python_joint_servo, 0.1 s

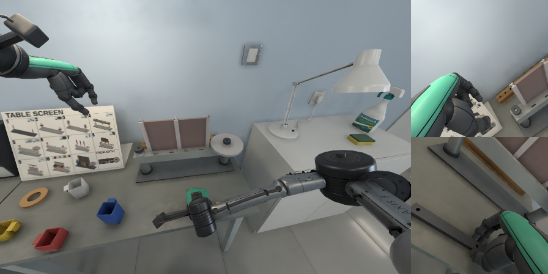R joints 77 31 -107 121 22 -81 100, 392 -10 15, 0 0 -100, 100 5 0, 13, tips 15 31 124, 24 59 125, 7 60 125, -10 40 61, -21 40 55. L joints 73 61 -33 114 67 -86 36, 533 246 383, 16 -10 -98, -98 10 -17, 17, tips 15 -24 125, 15 -69 126, 6 -44 75, -10 -40 66, -21 -39 60. Torso joints 226. Base. Head -8 30. Camera 154 -12 548, 78 -12 -62, -14 -99 2
right.servo_j([1.345, 0.544, -1.862, 2.108, 0.379, -1.420, 1.753])
right.gripper.move(0.013)
right.move_thumb(0.015, 0.031, 0.124)
right.move_index(0.024, 0.059, 0.125)
right.move_middle(0.007, 0.060, 0.125)
right.move_ring(-0.010, 0.040, 0.061)
right.move_little(-0.021, 0.040, 0.055)
left.servo_j([1.278, 1.062, -0.573, 1.996, 1.162, -1.507, 0.628])
left.gripper.move(0.017)
left.move_thumb(0.015, -0.024, 0.125)
left.move_index(0.015, -0.069, 0.126)
left.move_middle(0.006, -0.044, 0.075)
left.move_ring(-0.010, -0.040, 0.066)
left.move_little(-0.021, -0.039, 0.060)
torso.move(0.226)
base.move(0.000, 0.000, 0.000)
head.move(-0.139, 0.524)

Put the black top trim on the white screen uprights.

right.gripper.move(0.000)
right.move_thumb(0.016, 0.045, 0.119)
right.move_index(0.023, 0.053, 0.123)
right.move_middle(0.006, 0.054, 0.123)
right.move_ring(-0.010, 0.041, 0.057)
right.move_little(-0.021, 0.040, 0.052)
left.move_index(0.015, -0.068, 0.126)
left.move_little(-0.021, -0.039, 0.059)
